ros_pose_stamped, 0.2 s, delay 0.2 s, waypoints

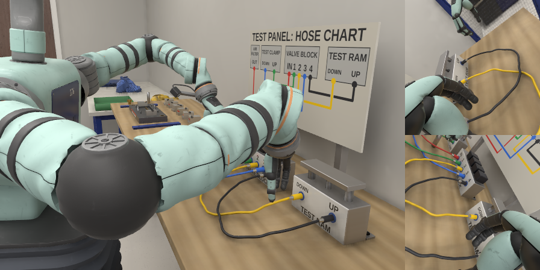R 526 -169 137, 0 0 -100, 54 84 0, 44, tips 13 11 104, 20 68 105, 5 67 105. L 448 131 153, -1 0 -100, -63 78 0, 50, tips 12 -8 105, 20 -71 105, 5 -71 106. Base. Camera 334 -733 411, 9 96 -27, 100 -9 0
right_pose: {position: {x: 0.5255, y: -0.1689, z: 0.1367}, orientation: {x: -0.280, y: -0.960, z: -0.001, w: 0.001}}
right_gripper: {position: 0.0444}
right_thumb: {thumb_x: 0.0127, thumb_y: 0.0105, thumb_z: 0.1043}
right_index: {index_x: 0.0201, index_y: 0.0676, index_z: 0.1054}
right_middle: {middle_x: 0.0054, middle_y: 0.0673, middle_z: 0.1052}
left_pose: {position: {x: 0.4482, y: 0.1314, z: 0.1528}, orientation: {x: 0.335, y: -0.942, z: -0.001, w: 0.003}}
left_gripper: {position: 0.0504}
left_thumb: {thumb_x: 0.0125, thumb_y: -0.0079, thumb_z: 0.1047}
left_index: {index_x: 0.0199, index_y: -0.0708, index_z: 0.1055}
left_middle: {middle_x: 0.0054, middle_y: -0.0710, middle_z: 0.1056}
base: {forward: 0.0000, left: 0.0000, turn_left: 0.000}

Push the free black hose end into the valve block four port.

right_pose: {position: {x: 0.4939, y: -0.1823, z: 0.2064}, orientation: {x: -0.398, y: -0.917, z: -0.001, w: 0.000}}
right_gripper: {position: 0.0498}
right_thumb: {thumb_x: 0.0127, thumb_y: 0.0075, thumb_z: 0.1043}
right_index: {index_x: 0.0201, index_y: 0.0706, index_z: 0.1054}
right_middle: {middle_x: 0.0054, middle_y: 0.0703, middle_z: 0.1053}
left_pose: {position: {x: 0.4479, y: 0.1315, z: 0.1529}, orientation: {x: 0.335, y: -0.942, z: -0.001, w: 0.002}}
left_gripper: {position: 0.0503}
left_thumb: {thumb_x: 0.0125, thumb_y: -0.0074, thumb_z: 0.1048}
left_index: {index_x: 0.0198, index_y: -0.0709, index_z: 0.1054}
left_middle: {middle_x: 0.0052, middle_y: -0.0717, middle_z: 0.1055}
base: {forward: 0.0000, left: 0.0001, turn_left: -0.001}
